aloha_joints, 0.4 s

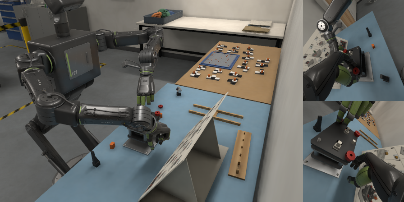R joints 81 29 -88 60 117 -63 -62, 581 -115 58, 0 0 -100, 11 99 0, 29, tips 15 25 125, 24 69 126, 6 69 126, -10 40 66, -21 39 60. L joints 96 33 -97 107 87 -48 10, 453 2 138, 1 0 -100, -41 91 0, 29, tips 15 -25 124, 24 -69 126, 6 -68 125, -10 -40 66, -22 -39 59. Torso joints 375. Base. Camera 930 -748 673, -43 75 -50, 87 49 -2
[1.675, 0.578, -1.696, 1.862, 1.523, -0.842, 0.168, 0.30, 0.015, -0.025, 0.124, 0.024, -0.069, 0.126, 0.006, -0.068, 0.125, -0.010, -0.040, 0.066, -0.022, -0.039, 0.059, 1.409, 0.507, -1.536, 1.052, 2.036, -1.100, -1.083, 0.31, 0.015, 0.025, 0.125, 0.024, 0.069, 0.126, 0.006, 0.069, 0.126, -0.010, 0.040, 0.066, -0.021, 0.039, 0.060, 0.375, 0.000, 0.000, 0.000]

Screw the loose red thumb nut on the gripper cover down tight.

[1.697, 0.492, -1.706, 2.015, 1.041, -1.159, 1.176, 0.30, 0.015, -0.026, 0.124, 0.024, -0.069, 0.126, 0.006, -0.068, 0.125, -0.010, -0.040, 0.066, -0.022, -0.039, 0.059, 1.409, 0.507, -1.536, 1.051, 2.036, -1.100, -1.083, 0.31, 0.015, 0.025, 0.125, 0.024, 0.069, 0.126, 0.006, 0.069, 0.126, -0.010, 0.040, 0.066, -0.022, 0.039, 0.060, 0.375, 0.000, 0.000, 0.000]
